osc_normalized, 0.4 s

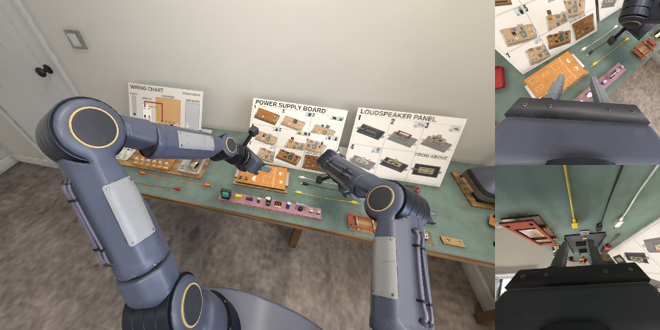R 662 -213 57, 10 -70 -70, 99 14 0, 35. L 553 163 200, 58 -40 -71, -57 -82 0, 50. Base. Camera 49 30 735, 65 25 -72, 36 -93 0

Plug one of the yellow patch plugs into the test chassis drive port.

[-0.018, 0.037, -0.178, 0.016, -0.002, -0.014, 0.56, 0.000, 0.000, 0.000, 0.000, 0.000, 0.000, 0.09, 0.000, 0.000, 0.000]
